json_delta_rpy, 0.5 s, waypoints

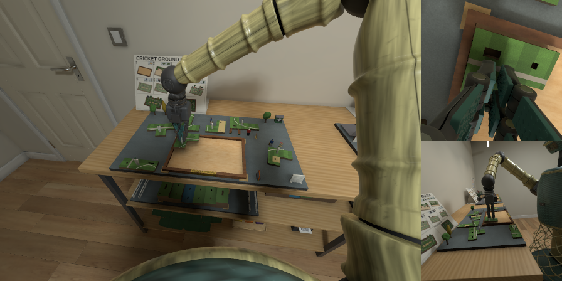R 662 43 77, 0 0 -100, -25 -97 0, 6. Base. Head -7 42. Camera 133 -11 510, 74 -9 -67, -12 -99 0

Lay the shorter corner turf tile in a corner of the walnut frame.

{"arm": {"position": {"x": 0.5, "y": 0.0, "z": -6.6}, "rotation": {"roll": 0.0, "pitch": 0.0, "yaw": 0.1}, "grip": 0.00}, "base": {"forward": -0.1, "left": 0.0, "turn_left": 0.0}, "head": {"pan": 0.1, "tilt": 0.0}}
